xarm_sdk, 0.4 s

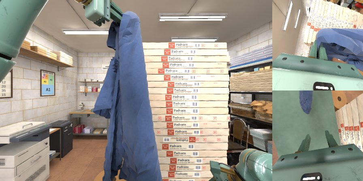R 504 -253 1171, 39 42 -82, 91 0 42, 50. L 499 45 1788, 82 -58 -2, -3 0 -100, 7. Base. Head 0 0. Camera 126 -1 1547, 100 0 0, 0 -100 0
right.set_servo_cartesian([503.6, -252.7, 1170.6, 152.7, -22.5, 101.0])
right.set_gripper_position(389)
left.set_servo_cartesian([498.8, 44.5, 1788.0, -91.3, -0.6, -125.3])
left.set_gripper_position(56)
base.move(0.0, 0.0, 0.0)
head.move(0.1, 0.0)

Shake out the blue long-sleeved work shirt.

right.set_servo_cartesian([504.5, -251.7, 1170.4, 152.7, -22.4, 101.0])
left.set_servo_cartesian([500.4, 47.3, 1667.3, -98.0, -5.9, -124.8])
left.set_gripper_position(43)
base.move(0.0, 0.2, 0.0)
